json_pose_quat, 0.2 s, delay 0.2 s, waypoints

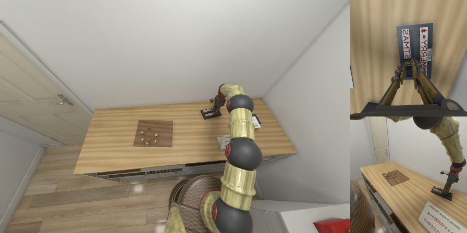R 790 13 899, -8 -3 -100, 87 48 -8, 19. Base. Camera 51 211 1833, 53 14 -84, 26 -96 0
{"arm": {"position": [0.790, 0.013, 0.899], "rotation": [0.024, -0.510, -0.859, 0.034], "gripper": 0.019}, "base": [0.000, 0.000, 0.000]}

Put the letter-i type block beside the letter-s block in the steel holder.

{"arm": {"position": [0.788, 0.016, 0.895], "rotation": [0.026, -0.520, -0.853, 0.038], "gripper": 0.013}, "base": [0.000, 0.001, 0.000]}
